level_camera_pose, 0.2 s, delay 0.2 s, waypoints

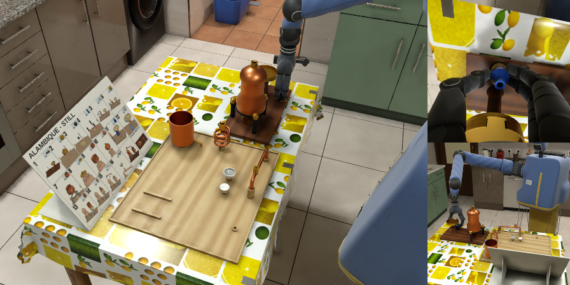R 283 983 1398, 0 100 0, -27 0 -96, 29, tips 0 -27 176, 15 23 178, -15 27 178. Base. Camera 1046, 0 67 74, 100 0 0
R571746599500600500473500404029t500500500i500500500m500500500 B500500500

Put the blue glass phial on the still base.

R571747600500600500473500404015t500510497i500493498m500490497 B501500500
